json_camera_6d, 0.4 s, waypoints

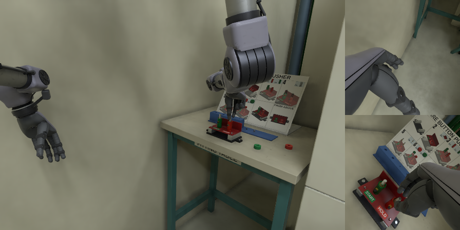R 255 1 951, 0 94 33, 47 -29 84, 18, tips 15 31 124, 22 63 125, 5 63 125, -11 40 66, -27 38 59. L -370 121 655, 33 91 -24, 3 -26 -96, 96, tips 15 12 123, 26 -105 124, 5 -106 125, -16 -106 122, -40 -102 103. Base. Camera 1253, 1 -95 -30
{"right": {"position": [0.255, 0.001, 0.951], "rotation": [-0.885, -0.153, 0.439, 0.465, -0.294, 0.835], "gripper": 0.018, "thumb": [0.015, 0.031, 0.124], "index": [0.022, 0.063, 0.125], "middle": [0.005, 0.063, 0.125], "ring": [-0.011, 0.040, 0.066], "little": [-0.027, 0.038, 0.059]}, "left": {"position": [-0.370, 0.121, 0.655], "rotation": [0.942, -0.315, 0.116, 0.031, -0.264, -0.964], "gripper": 0.096, "thumb": [0.015, 0.012, 0.123], "index": [0.026, -0.105, 0.124], "middle": [0.005, -0.106, 0.125], "ring": [-0.016, -0.106, 0.122], "little": [-0.040, -0.102, 0.103]}, "base": [0.000, 0.000, 0.000]}

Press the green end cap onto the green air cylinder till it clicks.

{"right": {"position": [0.285, 0.001, 0.917], "rotation": [-0.885, -0.147, 0.441, 0.465, -0.287, 0.837], "gripper": 0.043, "thumb": [0.015, 0.018, 0.124], "index": [0.023, 0.076, 0.125], "middle": [0.005, 0.076, 0.125], "ring": [-0.011, 0.040, 0.066], "little": [-0.027, 0.038, 0.059]}, "left": {"position": [-0.370, 0.121, 0.655], "rotation": [0.942, -0.315, 0.116, 0.031, -0.264, -0.964], "gripper": 0.096, "thumb": [0.015, 0.012, 0.123], "index": [0.026, -0.105, 0.124], "middle": [0.005, -0.106, 0.125], "ring": [-0.016, -0.106, 0.122], "little": [-0.040, -0.102, 0.103]}, "base": [0.000, 0.000, 0.000]}
